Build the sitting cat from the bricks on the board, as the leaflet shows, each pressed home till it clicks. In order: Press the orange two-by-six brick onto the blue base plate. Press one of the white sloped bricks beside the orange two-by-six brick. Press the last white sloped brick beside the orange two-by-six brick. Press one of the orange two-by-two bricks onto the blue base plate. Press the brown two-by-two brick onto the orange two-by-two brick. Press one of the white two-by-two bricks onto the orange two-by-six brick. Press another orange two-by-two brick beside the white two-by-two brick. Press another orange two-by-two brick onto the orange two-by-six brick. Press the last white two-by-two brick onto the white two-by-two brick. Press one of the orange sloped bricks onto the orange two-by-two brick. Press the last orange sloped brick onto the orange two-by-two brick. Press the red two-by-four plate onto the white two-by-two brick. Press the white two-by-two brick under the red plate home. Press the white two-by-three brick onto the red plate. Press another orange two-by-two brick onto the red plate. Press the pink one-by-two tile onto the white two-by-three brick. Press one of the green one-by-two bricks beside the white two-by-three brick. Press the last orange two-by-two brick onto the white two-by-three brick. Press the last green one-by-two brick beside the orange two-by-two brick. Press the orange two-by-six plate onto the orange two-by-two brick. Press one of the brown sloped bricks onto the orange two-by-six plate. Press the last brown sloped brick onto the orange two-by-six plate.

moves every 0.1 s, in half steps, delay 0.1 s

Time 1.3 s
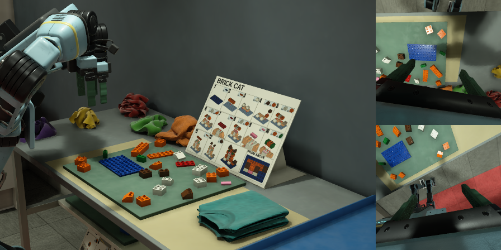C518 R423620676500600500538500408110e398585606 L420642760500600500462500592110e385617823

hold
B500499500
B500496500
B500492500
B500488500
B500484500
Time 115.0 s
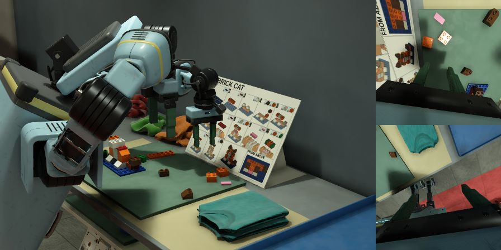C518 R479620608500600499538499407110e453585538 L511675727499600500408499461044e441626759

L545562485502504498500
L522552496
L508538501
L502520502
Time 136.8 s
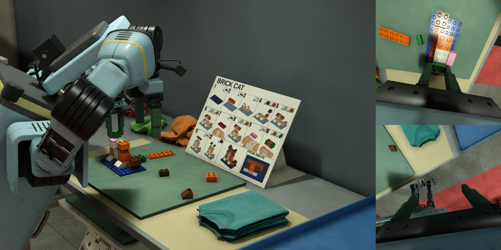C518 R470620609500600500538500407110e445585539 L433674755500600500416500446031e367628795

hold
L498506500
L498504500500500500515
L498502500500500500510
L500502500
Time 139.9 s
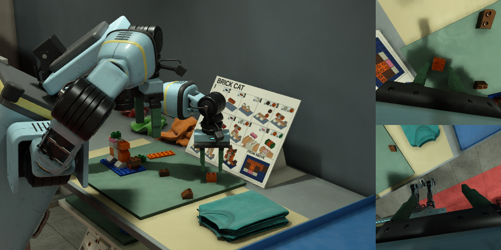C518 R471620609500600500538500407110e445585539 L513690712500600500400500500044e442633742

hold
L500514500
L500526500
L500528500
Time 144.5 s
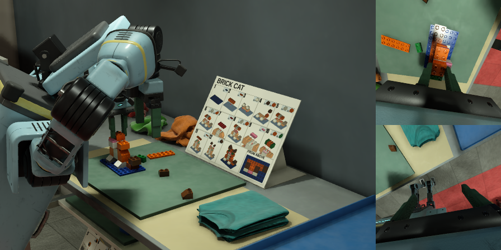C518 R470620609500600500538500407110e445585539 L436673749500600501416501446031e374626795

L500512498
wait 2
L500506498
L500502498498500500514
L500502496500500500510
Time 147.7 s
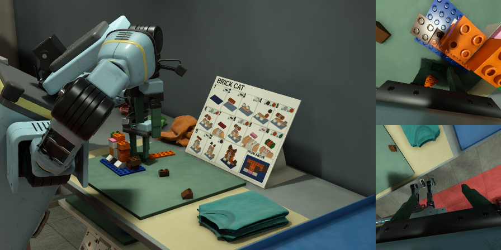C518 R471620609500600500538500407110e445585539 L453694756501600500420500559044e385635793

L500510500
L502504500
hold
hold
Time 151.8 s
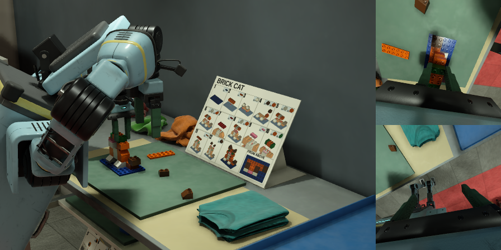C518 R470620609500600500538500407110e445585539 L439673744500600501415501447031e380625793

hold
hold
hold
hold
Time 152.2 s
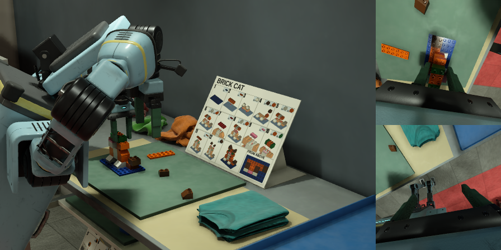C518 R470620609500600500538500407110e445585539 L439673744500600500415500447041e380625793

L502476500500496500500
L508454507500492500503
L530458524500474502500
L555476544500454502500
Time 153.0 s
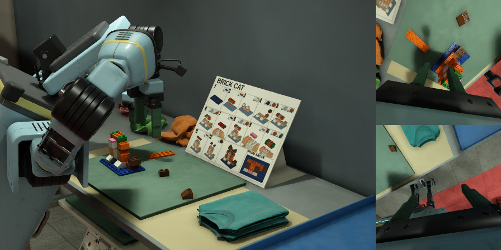C518 R470620609500600500538500407110e445585539 L456667757499600500458500409044e387622791

L555532544500428498500
L553542542500428500500
L545556537502430500500
L538564529502434498500
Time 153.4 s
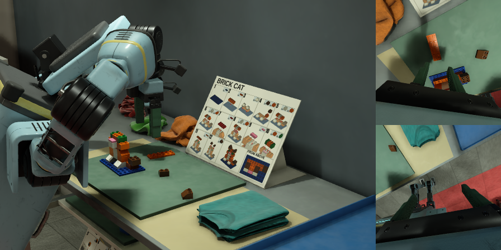C518 R470620609500600500538500407110e445585539 L466675765499600500505500400044e392624790

L523562518500448498500
L511554509500462498500
L504540504502476498500
L502528500500486500500
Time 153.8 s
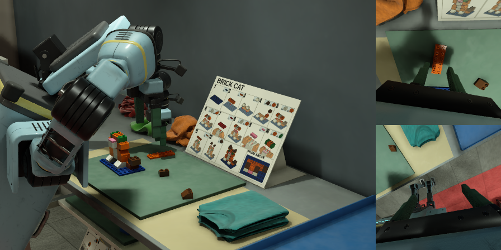C518 R471620609500600500538500407110e445585539 L470687769499600500540500408044e396629789

L500514500500494500500
hold
L500500500
hold
L500504500
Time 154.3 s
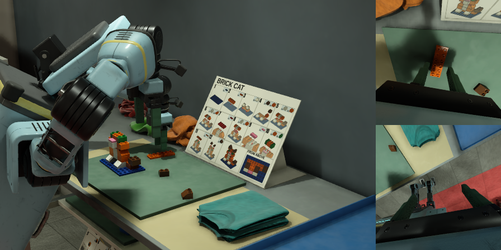C518 R470620609500600500538500407110e445585539 L470690769500600500544500410044e396630789

L500518500e500500500
L500532500
L500532500
L500528500
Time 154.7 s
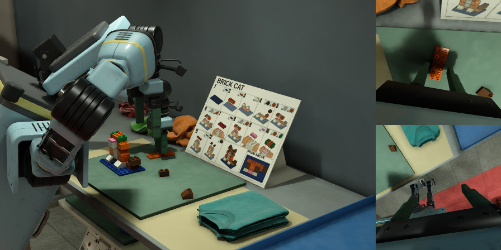C518 R471620609500600500538500407110e445585539 L470695769499600500544500410044e396632789

L500518500
L500508500
hold
L500500502500500500460
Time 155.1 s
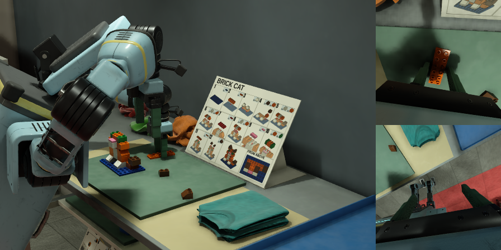C518 R471620609500600500538500407110e445585539 L470698769499600500544500410044e397633789

L500500500500500500460
L500500500500500500463
hold
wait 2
L500476500500510500500
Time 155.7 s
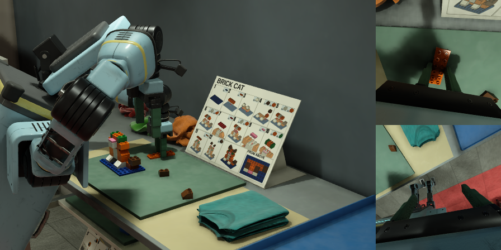C518 R471620609500600500538500407110e445585539 L470698769499600500544500410031e397633789

L498448500500524500500
L492424497500540500500
L486412493500554500500
L479412488500564500500e486462501
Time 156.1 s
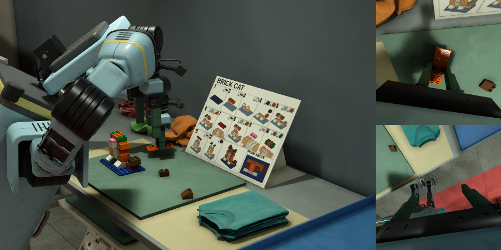C518 R471620609500600500538500407110e445585539 L470688769500600500527500404031e395629789

L469420482500570502500
L456436475500572502500
L442452470500572502500
L433468463500572500500
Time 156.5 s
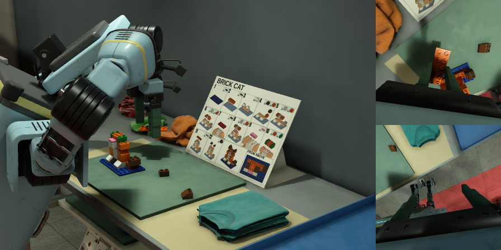C518 R471620609500600500538500407110e445585539 L461669764500600501470501405031e388622791

L425486458500572500500
L419496456498566502500e449502512
L419500456498560502500e453502509
L431502461500546502500e463506507
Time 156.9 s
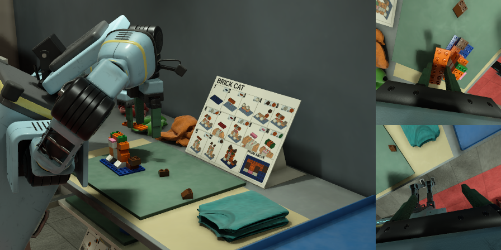C518 R471620609500600500538500407110e445585539 L445666755500600501427501432031e377623794

L448504470500528502500e471504506
L471508484498514502500
L490512493
hold
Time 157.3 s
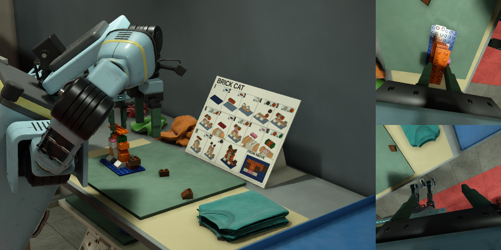C518 R470620609500600500538500407110e445585539 L435667750500600501415500447031e373624794

L502504500
hold
hold
L502504500
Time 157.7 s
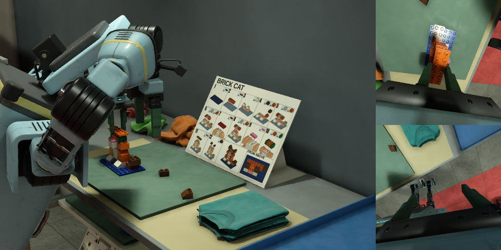C518 R470620609500600500538500407110e445585539 L435668750500600500415500448031e373624794

L504508500
L502508500
L500508500
L500512500
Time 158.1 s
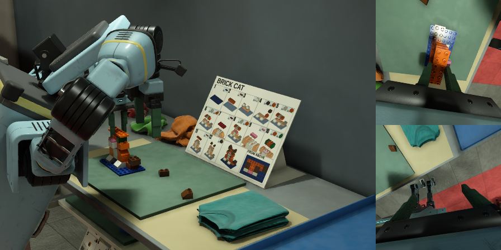C518 R471620609500600500538500407110e445585539 L436669750500600500415500448031e374625794

L500516500
L500522500
L500526500
hold
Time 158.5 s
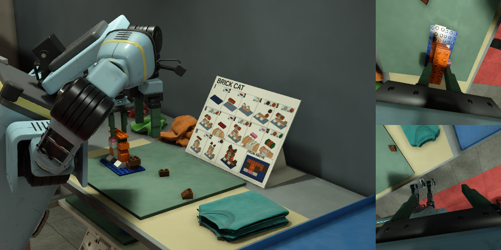C518 R470620609500600500538500407110e445585539 L436670750500600501415500447031e374625795

L500522500
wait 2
L500510500
L500502500500500502515
L500500498500500500510
L500500498500500500500
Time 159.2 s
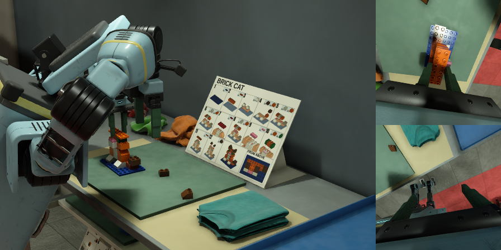C518 R470620609500600500538500407110e445585539 L436670750500600500415500447033e374625795

hold
hold
hold
L507478492500504500500
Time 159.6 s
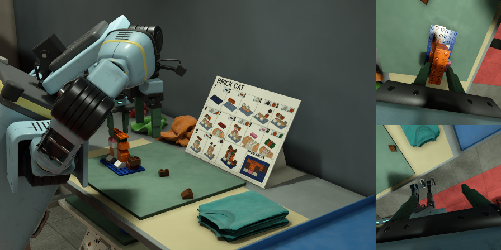C518 R470620609500600500538500407110e445585539 L436670750500600501415500447041e374625795

L518460479500512500503
L539470455500526500500e563472483
L559490430500538500500e590476475
L568500419500548500500e603482466
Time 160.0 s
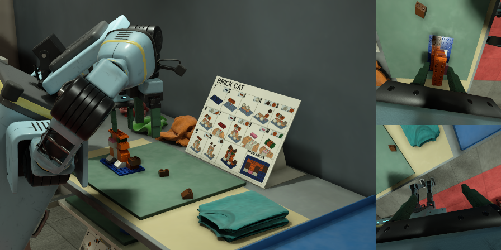C518 R470620609500600499538499407110e445585539 L442665743500600501408500460044e381622793

L566502419500554500500e599486459
L562500422500558500500
L562500424500560500500
L562500426500562500500
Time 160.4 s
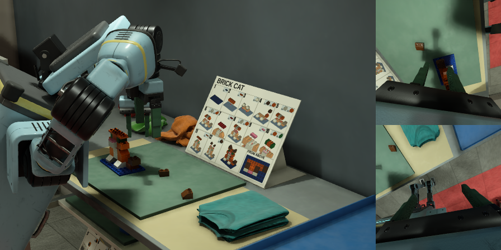C518 R470620609500600499538499407110e445585539 L456665725499600501400499500044e403618784

L562502426498564498500
L562506426498564498500e569502441
L563508428500564500500e567502435
L563514428500564500500e563510432
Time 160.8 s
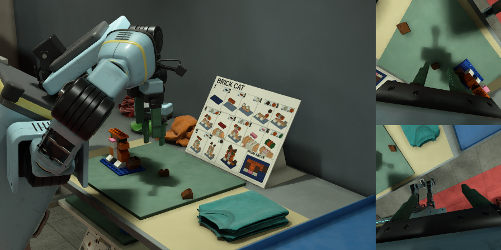C518 R470620609500600499538499407110e445585539 L472666707500600501415499553044e425619767

L559522428498562498500e557514432
L559530428500562498500
L561538430500560498500
L557554434500556500500
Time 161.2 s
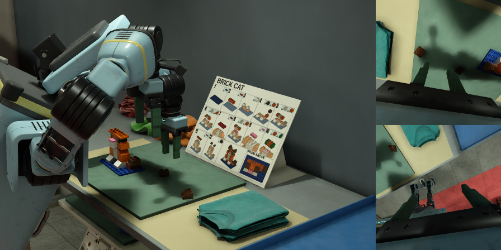C518 R470620609500600499538499407110e445585539 L485672691500600500448500585044e437623751

L548564443500550500500
L531566460500538498500
L518560477498528498500
L509548493498518498500
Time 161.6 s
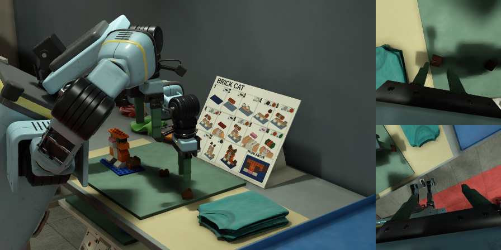C518 R471620609500600499538500407110e445585539 L492686682500600500476500597044e442631740

L504532498500510498500
L502516500
L500504500500502500500
L500500500
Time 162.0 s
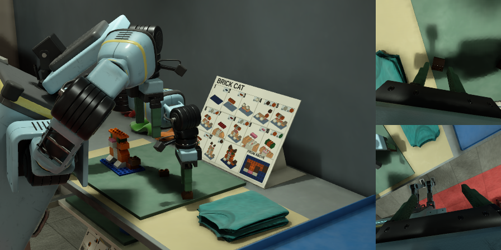C518 R471620609500600500538500407110e445585539 L493690682501600500481500598044e443633740

hold
L500504500
L502516502
L504530502
L504530502500502500500
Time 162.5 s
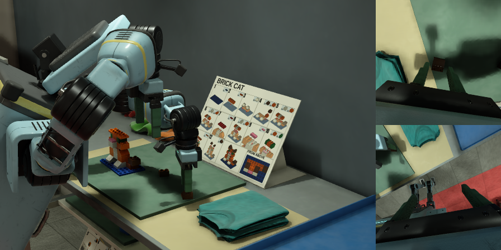C518 R470620609500600500538500407110e445585539 L493692682500600500481500598044e443635740

L502524498
L500516498
hold
L498502500
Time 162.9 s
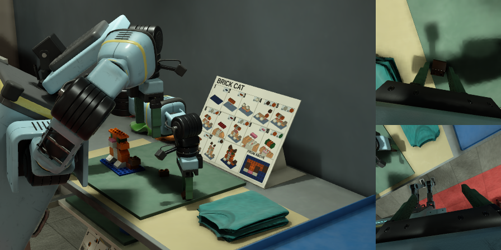C518 R471620609500600500538500407110e445585539 L494697682500600500482500598044e443637739

L500502500500500500460
L500500500500500500460
L500500500500500500463
hold
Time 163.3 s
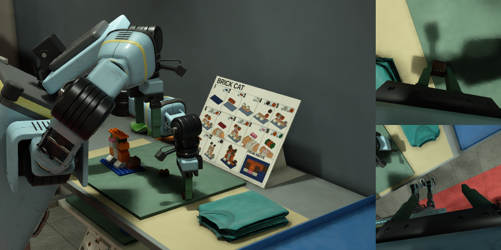C518 R471620609500600500538500407110e445585539 L494697682500600500482500598031e443637739

hold
hold
L498472502500492500500
L496444506500482500500
L487420513500472500500
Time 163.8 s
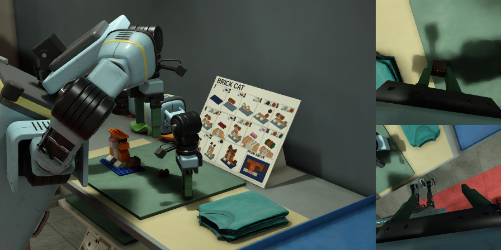C518 R471620609500600500538500407110e445585539 L493693682501600500478500598031e443636740

L476408526500462500500
L465410542500456500500
L454424555500452502500e467452560
Re500502500 L445440564500448502500e457458569
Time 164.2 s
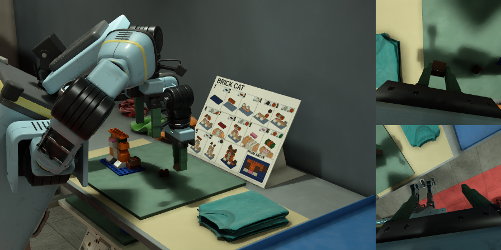C518 R471620609500600500538500407110e445585539 L487674689501600500451500587031e439627747

L441452570500444502500
L438466574500442502500
L438474576500440502500
L438484578500440502500
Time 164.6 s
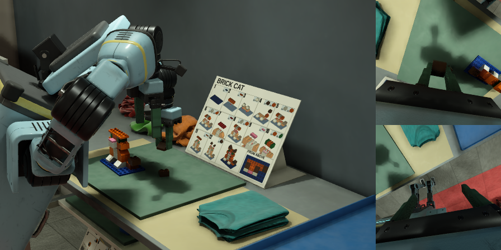C518 R471620609500600500538500407110e445585539 L474665704501600500419500559031e429619762

L438490578500440500500
L436498577500440500500e421492564
L436502577500440502500
L436502577500442502500
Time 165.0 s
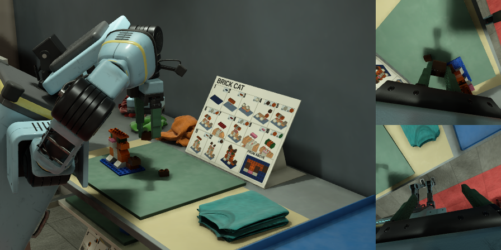C518 R470620609500600500538500407110e445585539 L459663723501600500401501511031e408618781

L436502579500444502500
L436500581500448502500
L434498581500450500500e399510539
L432498583502454500500e393508532
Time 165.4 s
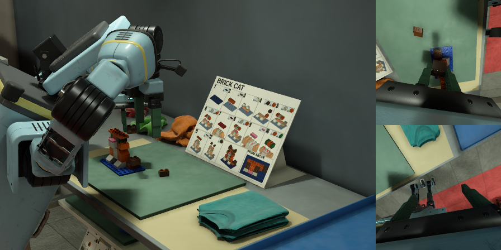C518 R471620609500600500538500407110e445585539 L445663741500600500404500471031e387621791

L432500581502458502500
L445500568500470502500
L460504551500480500500
L480510529
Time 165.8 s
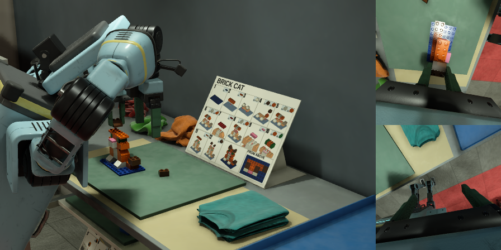C518 R470620609500600500538500407110e445585539 L432663756500600500414500448031e368625795

L495514510
hold
hold
hold
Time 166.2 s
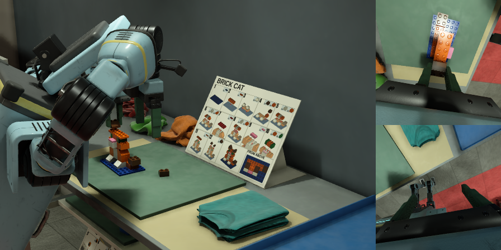C518 R471620609500600500538500407110e445585539 L432665757500600500415500448031e366626795

L500506500
L500512500
L500514500
L498512500
L498514500
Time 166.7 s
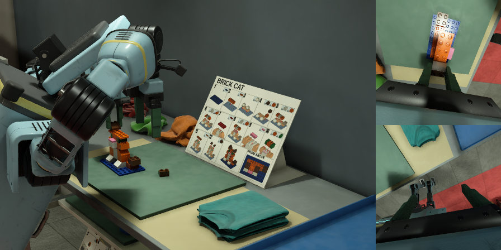C518 R471620609500600500538500407110e445585539 L432667757500600500415500448031e366626795

L500516500
L500516500
hold
hold
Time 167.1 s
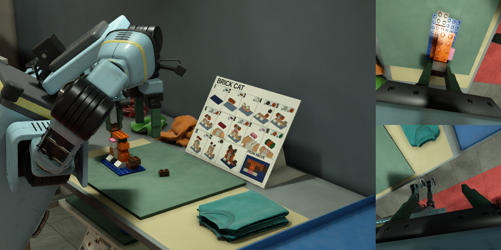C518 R470620609500600500538500407110e445585539 L432668757500600501415501448031e366627795

L500506500
L500502500500500502515
L500502500500500502510
L500500500500500500500
hold
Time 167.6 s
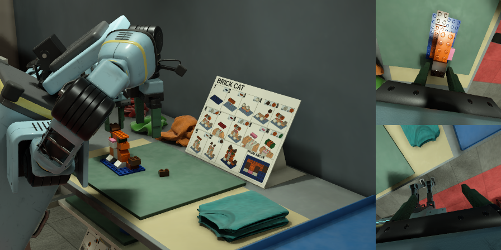C518 R471620609500600500538500407110e445585539 L432669757499600501415500448041e366627795

hold
L500500500
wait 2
L500474498
L505452492
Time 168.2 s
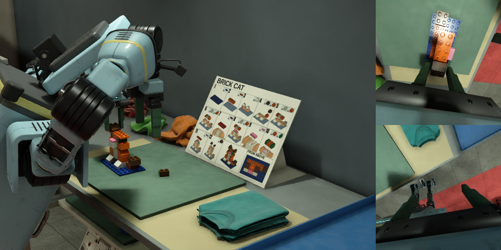C518 R471620609500600500538500407110e445585539 L431668757500600501415500448041e366627795

L534456472500506500500e547470493
L566476451500510500503e587468484
L583494438500512500500e602470477
L585508436500516500500
